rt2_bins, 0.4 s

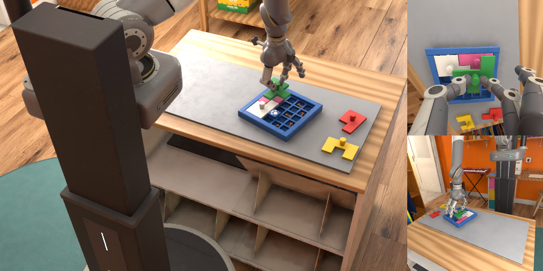R 598 -210 111, 6 -3 -100, 94 -35 7, 13, tips 0 -19 175, 30 94 176, 0 17 177, -30 94 177. Camera -698 -673 1170, 63 37 -69, 46 -89 -6

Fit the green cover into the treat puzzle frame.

0 127 104 106 127 128 131 255 128 128 128 128 128 128 128 128 128 128 128 128
